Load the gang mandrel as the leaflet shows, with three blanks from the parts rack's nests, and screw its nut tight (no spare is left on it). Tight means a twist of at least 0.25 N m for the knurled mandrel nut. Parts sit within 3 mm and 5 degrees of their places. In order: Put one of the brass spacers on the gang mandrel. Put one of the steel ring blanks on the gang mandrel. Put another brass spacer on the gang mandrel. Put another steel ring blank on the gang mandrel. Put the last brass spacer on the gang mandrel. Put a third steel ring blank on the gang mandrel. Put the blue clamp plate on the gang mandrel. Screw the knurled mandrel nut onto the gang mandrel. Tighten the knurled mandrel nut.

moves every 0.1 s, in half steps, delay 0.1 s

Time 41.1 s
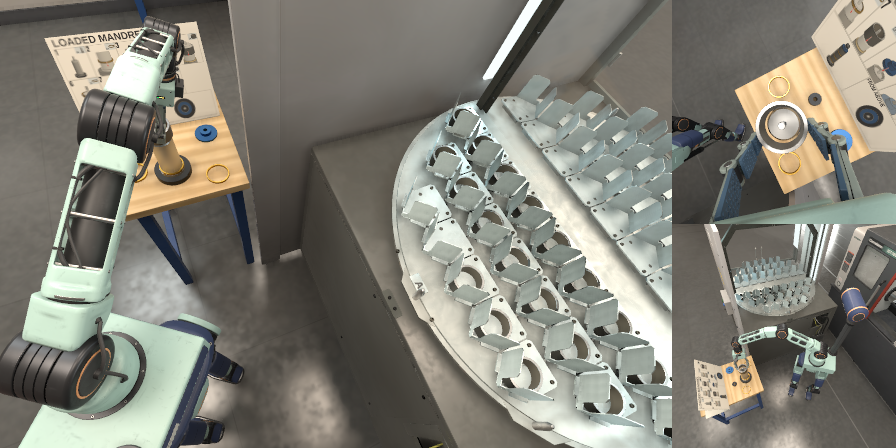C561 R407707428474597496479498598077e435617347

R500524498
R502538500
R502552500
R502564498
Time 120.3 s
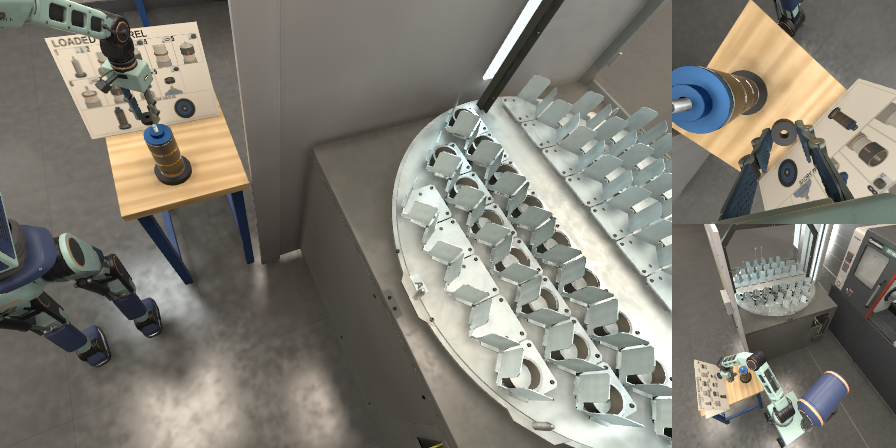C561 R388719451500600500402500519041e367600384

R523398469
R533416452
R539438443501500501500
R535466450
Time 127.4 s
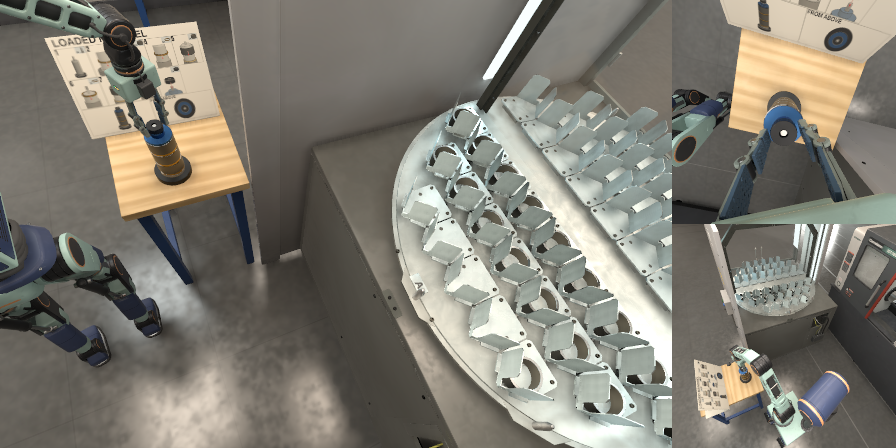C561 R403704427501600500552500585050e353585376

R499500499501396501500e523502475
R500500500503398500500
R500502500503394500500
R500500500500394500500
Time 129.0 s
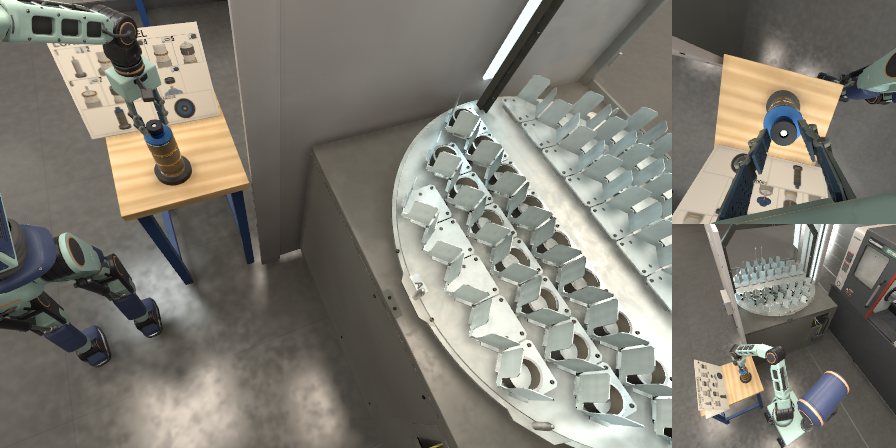C561 R403704427499600500449500414050e372592357

R499500501501396499500e529524478
R500500500501396499500
R501500499501396501500
R500500500501396501500
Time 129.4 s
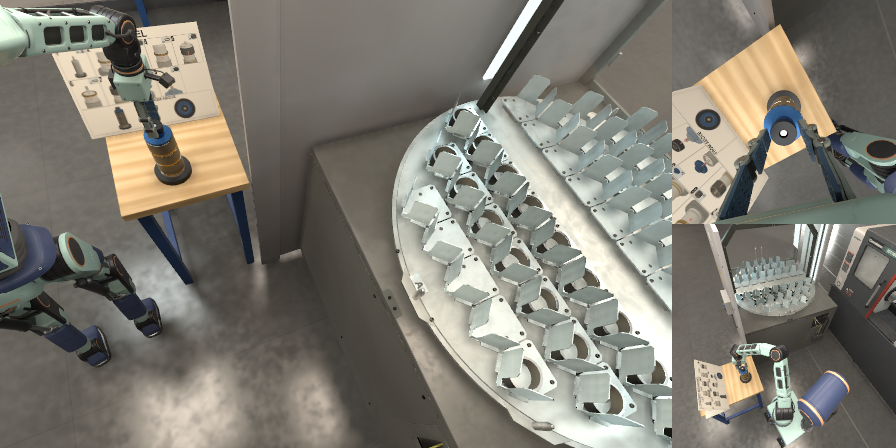C561 R403704427500600500524500403050e378597352

R499502501503396500500
R499502499501400499500e525530479
R500500500501422499500
R500500500500452500484
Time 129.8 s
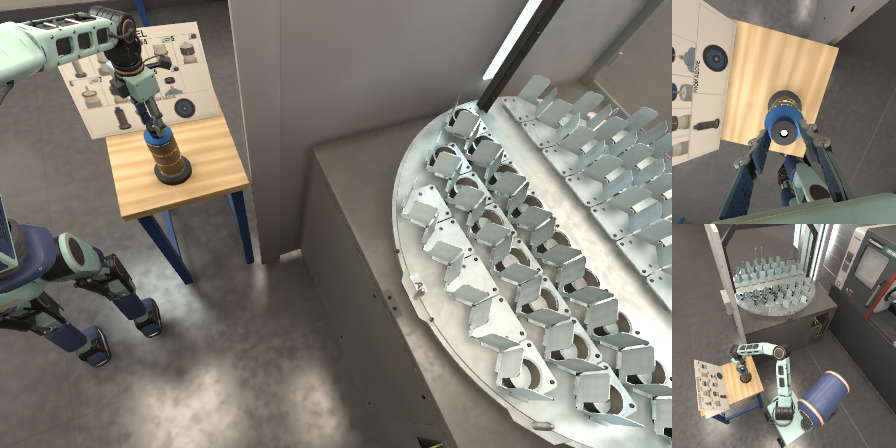C561 R403704427500600500584500446050e384603348

R499500501500486500500
R500500500500520500500
R500500500500558500500
R500500500499590501500
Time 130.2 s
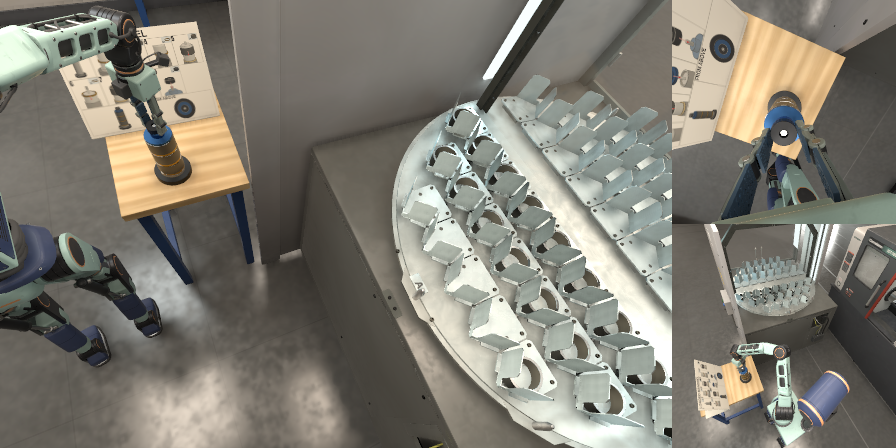C561 R404704427500600500585500447041e385604347

R500500500499604501493e478474518
R500500500499604501500
R500500500497606500500
R500500500497606500500e474476522
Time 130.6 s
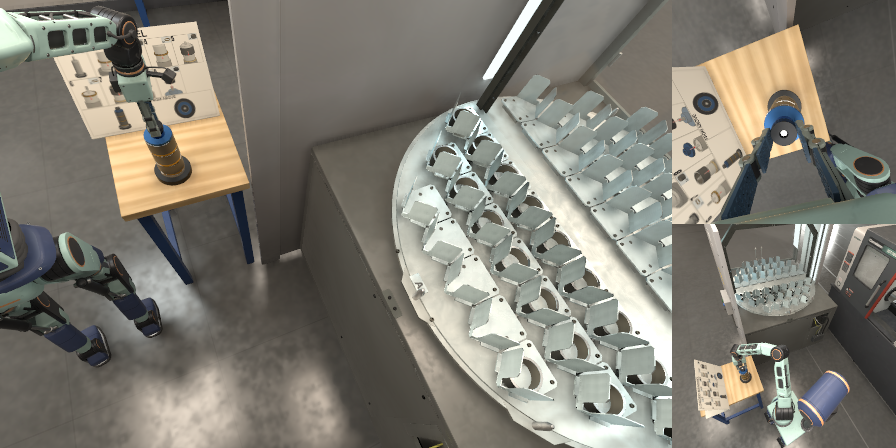C561 R404704427499600500525501403041e380599351

R500500500497606500500
R500500500497604500500
R500502500496606502500e474482525
R500502500496606502500
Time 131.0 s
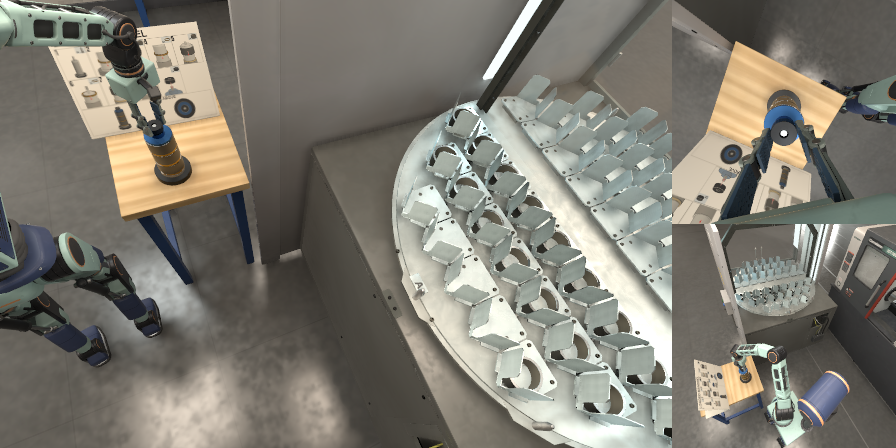C561 R403704427500600501448501415041e374593355

R500502500496604502500
R500502500497604500500e478486524
R500502500497604500500
R500502500499604501500
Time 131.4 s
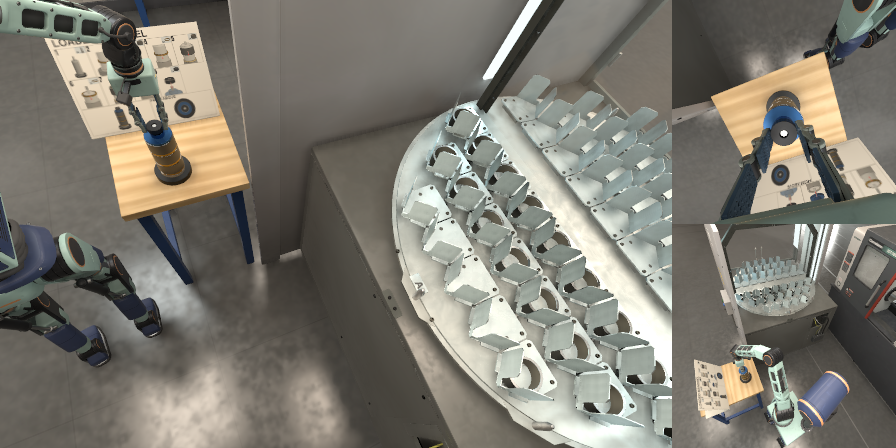C561 R403704427500600501403501477041e368589360

R501502499499604501500
R501502499497604503500e481494521
R501502499497606503500
R500502500497606500500
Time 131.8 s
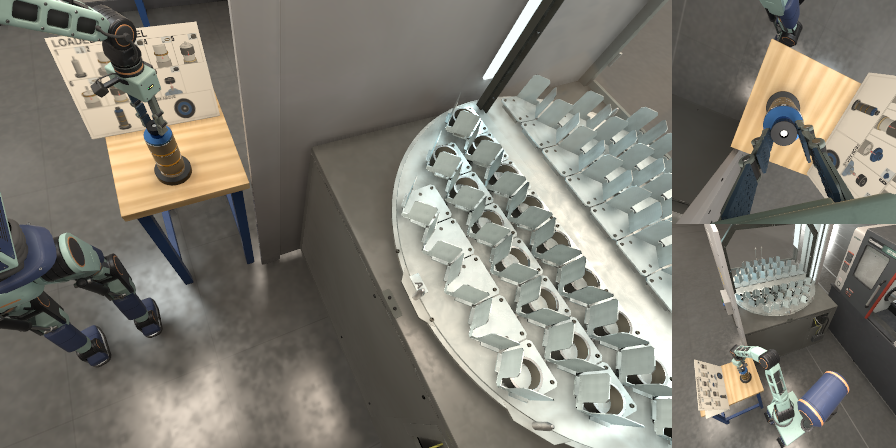C561 R403704427500600501415500553041e363587366

R499502499499604499500e482494519
R500502500497604500500
R501502499499606501500
R501502499497606500500
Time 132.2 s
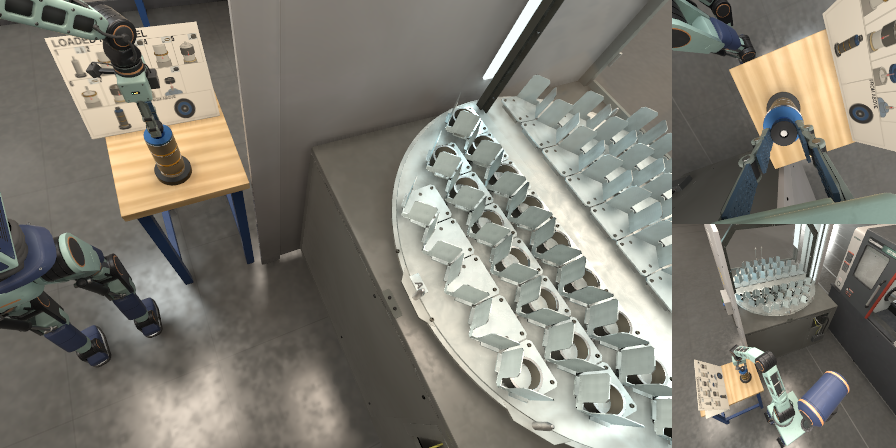C561 R403704427500600500478499598041e359586370

R500502500497606500500
R500502500497606500500e482498519
R500502500497604500500
R501502499497604500500
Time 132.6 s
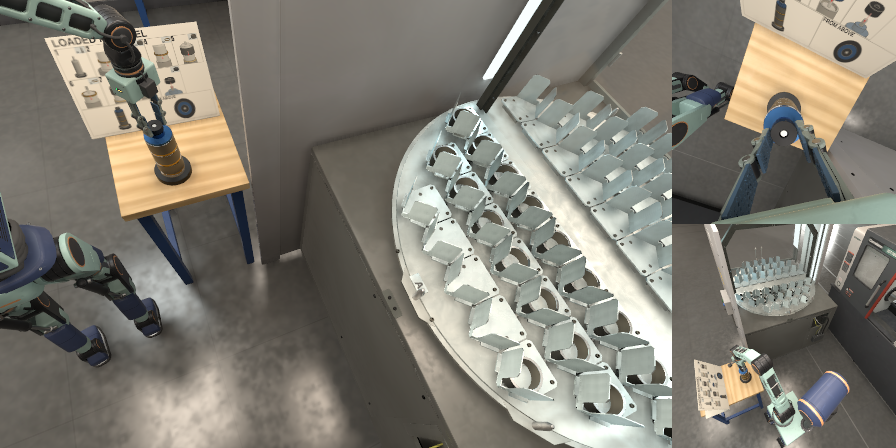C561 R403704427500600501554499584041e354585374

R501502499497606500500
R501502499497606500500e487502520
R501502499497606500500
R503502500499604501500
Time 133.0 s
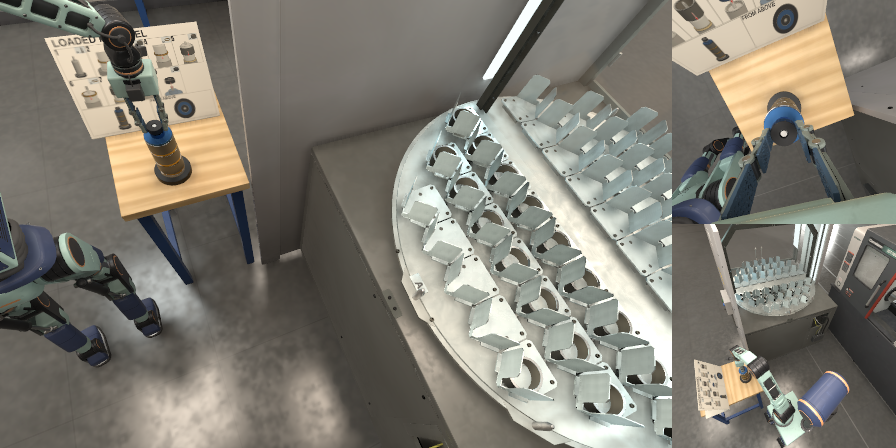C561 R403704427500600500598500520041e350585379

R503502500499604501500
R503502500497600500500e485504519
R503500500499578499500
R503500500499554499500
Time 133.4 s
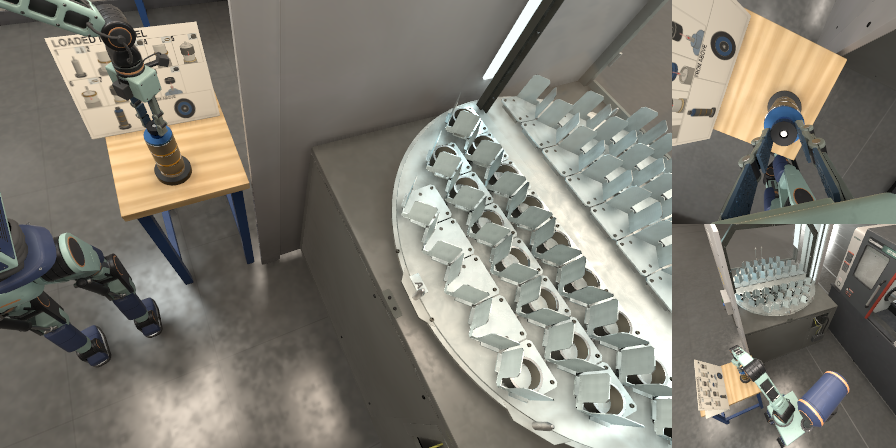C561 R403704427499600500585501448041e347585383

R503500500499526499500
R503500500499508499500
hold
R503500500500500497504
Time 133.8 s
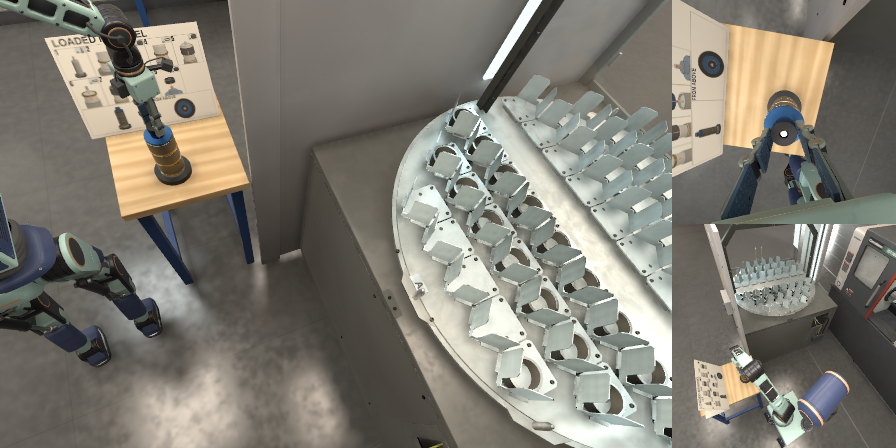C561 R403704427499600500575501434041e346586385

hold
hold
R503500500500486500510
R503500500500470500509
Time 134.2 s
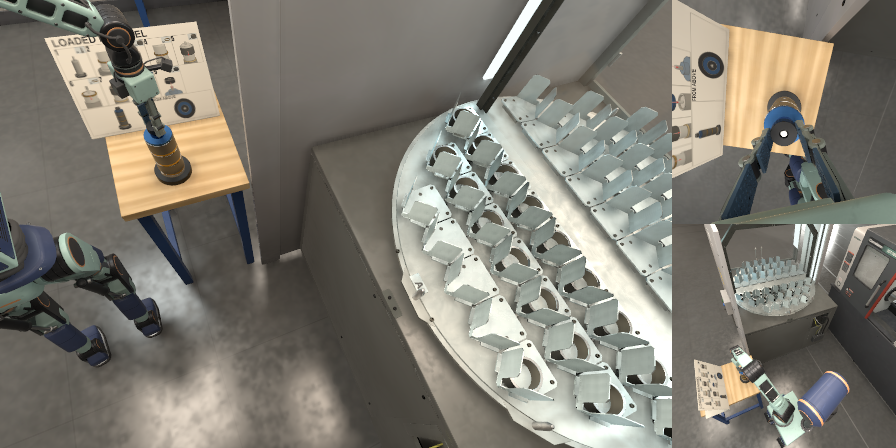C561 R403704427500600500575500434043e345586385

R500502500500438500500
R499502499500408500500
R500500500501398499500e519496477
R500500500503396500500
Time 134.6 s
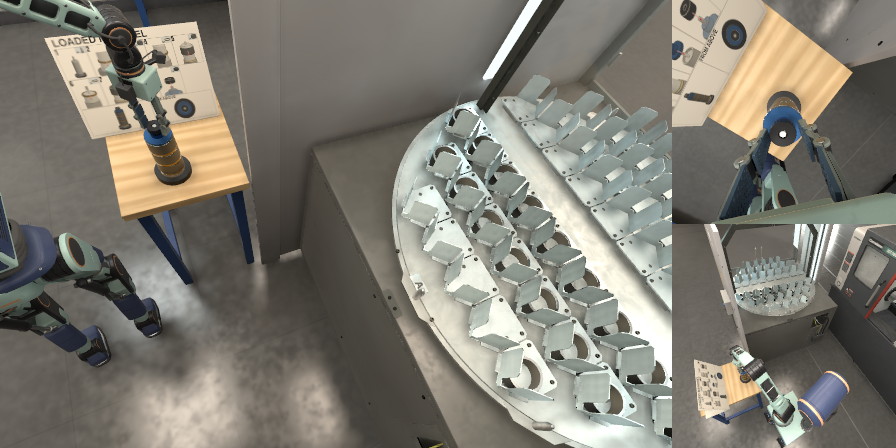C561 R404705427500600500598500481050e348585383

R500498500501396501500
R499500501501394501500
R499500501503396500500
R500500500503394500500e520500475
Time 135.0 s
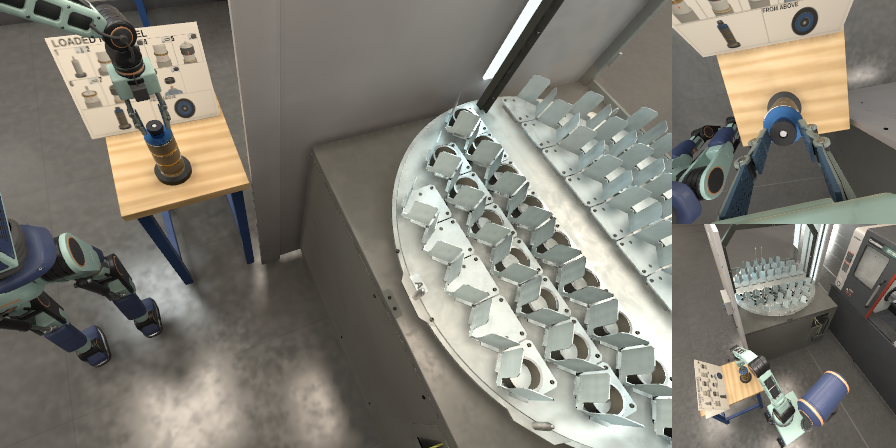C561 R403705427500600500582500557050e352585378

R500498500501394499500
R500500500501394499500
R499500501501394501500e523504478
R500500500501396501500
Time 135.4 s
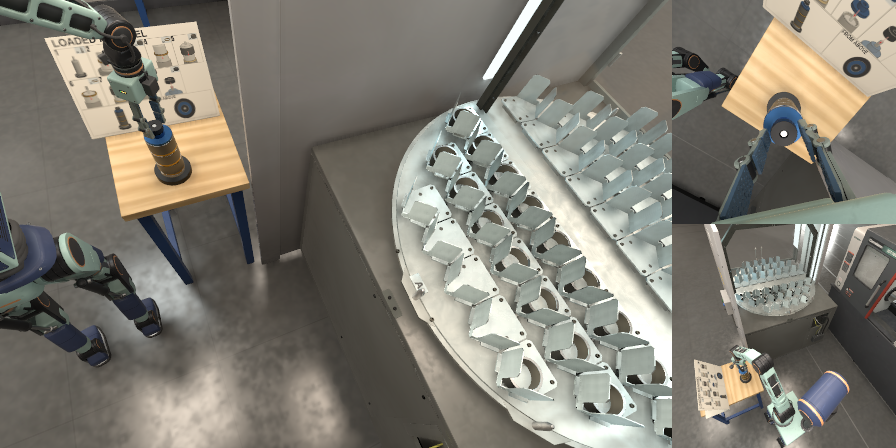C561 R403704427500600500516500599050e355585374

R501500499503396500500
R499500499503394500500
R500500500500394500500e524508476
R500500500500396500500
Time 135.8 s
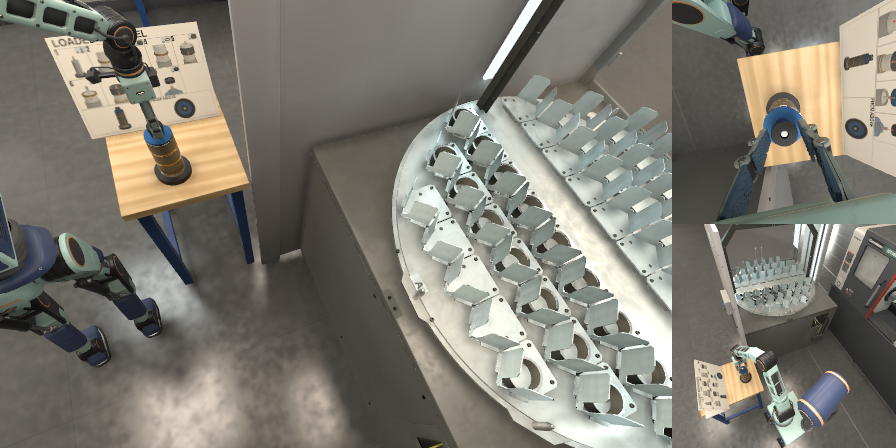C561 R403704427500600501449499586050e360586369

R500500500503394500500
R499500501503396500500
R500500500503396500500e526512478
R500500500501394501500
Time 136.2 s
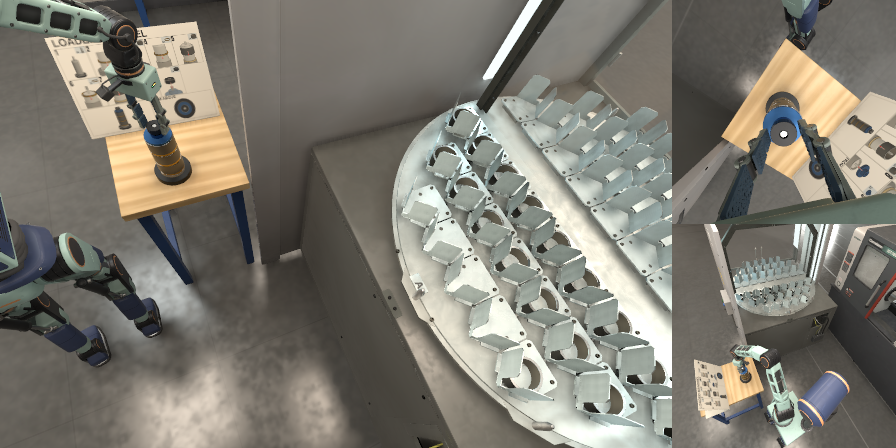C561 R403704427500600501401499515050e365588364

R500500500503396500500
R500500500501394499500e524516476
R499500499501394499500
R500500500503396500500
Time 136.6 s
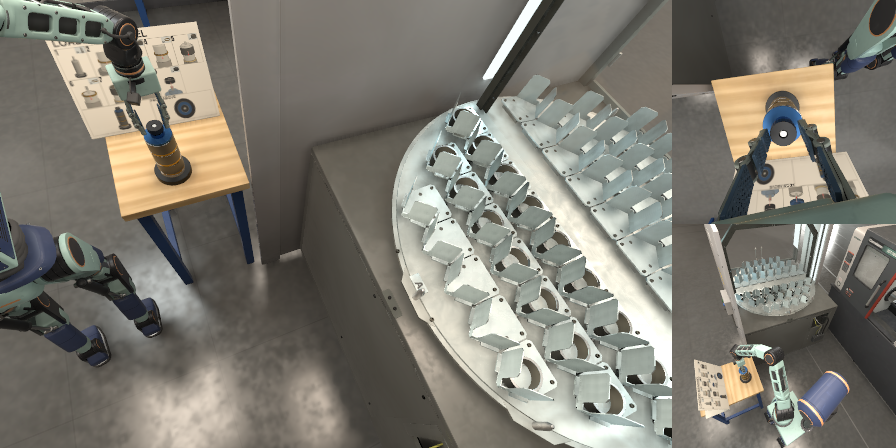C561 R403704427499600500420499439050e370591359

R500500500503394500500
R500500500503394500500e529524478
R500500500501396499500
R500502500501396499500
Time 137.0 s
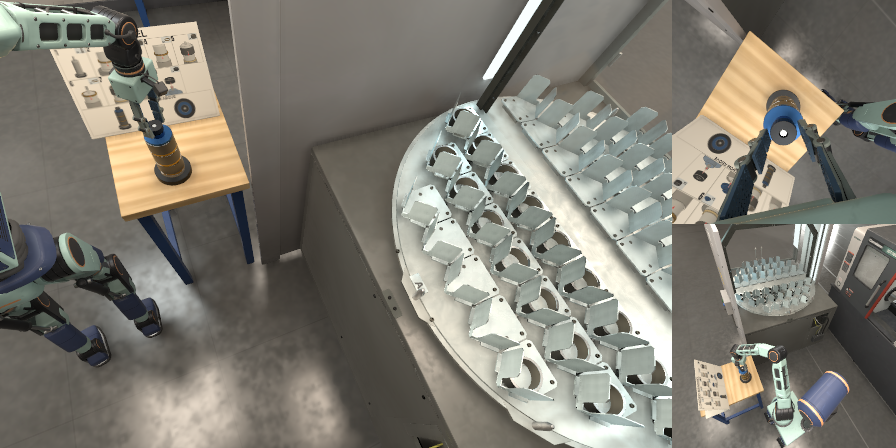C561 R403704427499600500487500401050e376595354

R499500501503394500500e529528478
R500500500503396500500
R501500499503394500500
R499500499501398499500
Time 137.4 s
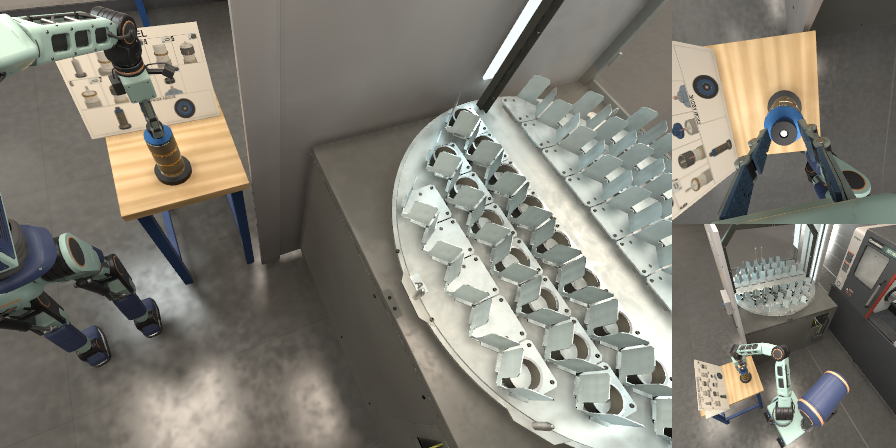C561 R404704427500600500562500422050e381600349

R500500500501422499500e521526486
R500500500500450500484
R501500501500486500500
R500500500500520500500
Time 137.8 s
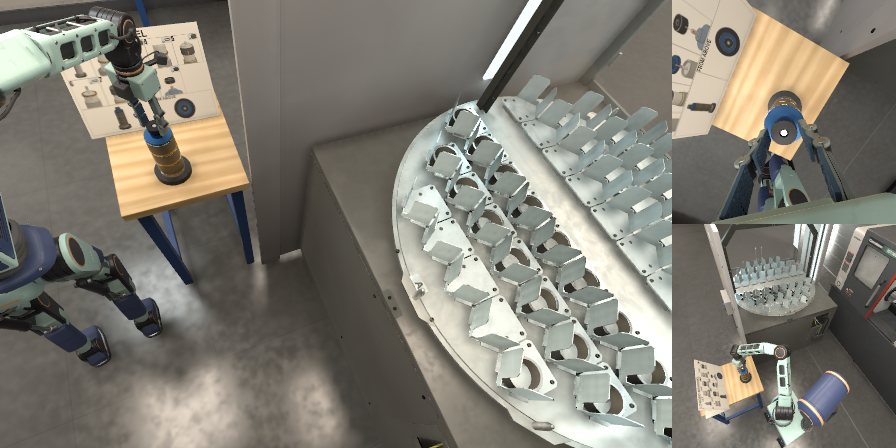C561 R404704427500600500592500461047e386606346

R499502501499560501500
R500502500499590501500
R500502500499604501500e478474518
R500502500497606500500
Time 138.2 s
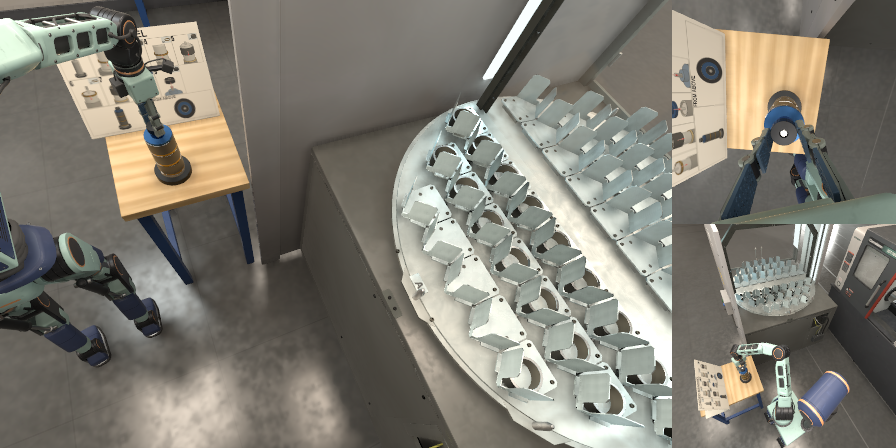C561 R404704427500600500563500422041e383602349

R500502500497606500500
R500502500497606500500e475478521
R500502500496606502500
R500502500496606502500
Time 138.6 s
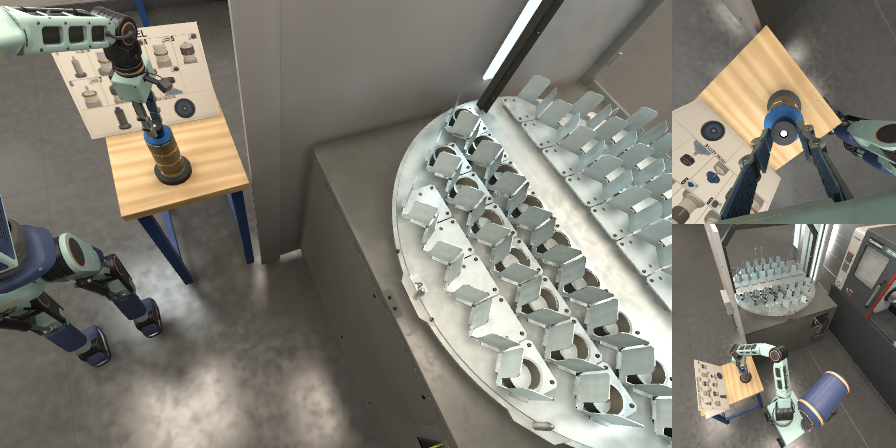C561 R403704427499600501487501401041e377596353

R500502500494604500500
R500502500494606500500e477482525
R500502500496606502500
R500502500496606502500
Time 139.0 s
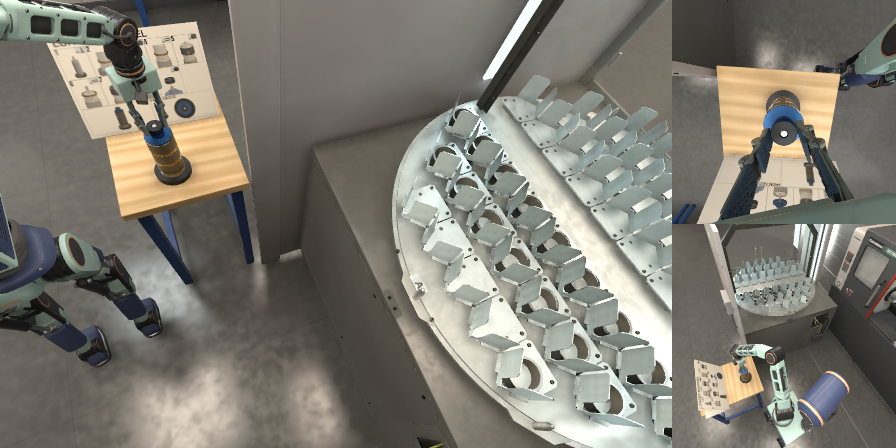C561 R404704427499600501420500440041e372592358

R500502500496604502500
R500502500497606500500e478490521
R500502500497604500500
R500502500499606501500
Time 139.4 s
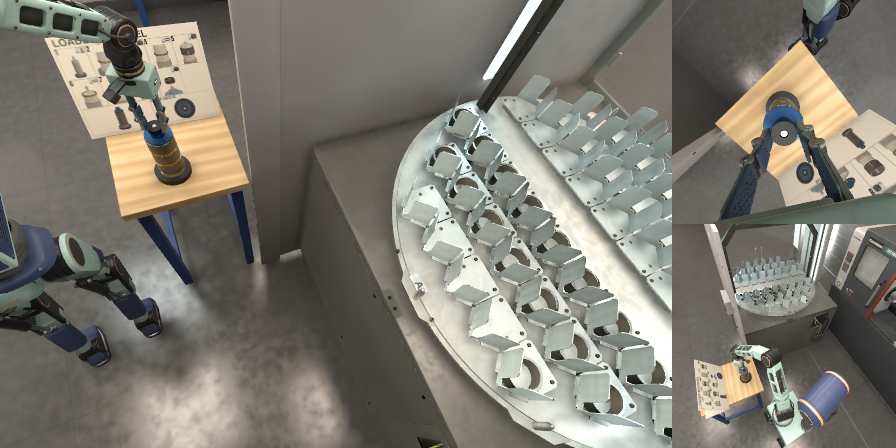C561 R403705427500600501401500514041e366589363

R500502500499606501500
R500502500499606501500e481494521
R500502500497604503500
R500502500499604501500
